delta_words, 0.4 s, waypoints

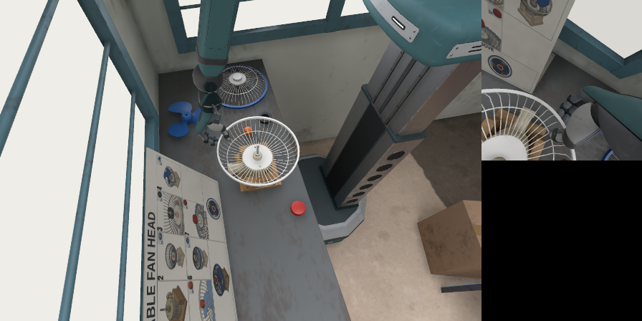R -82 650 461, 53 85 -7, -84 53 6, 25, tips 15 29 124, 21 71 125, 4 67 125. Camera 779, -3 86 51, 100 3 0

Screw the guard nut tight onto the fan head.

R right 24 up 23 away 51 cw 6 tipleft 1 open 43t500477500i500518501m500522500
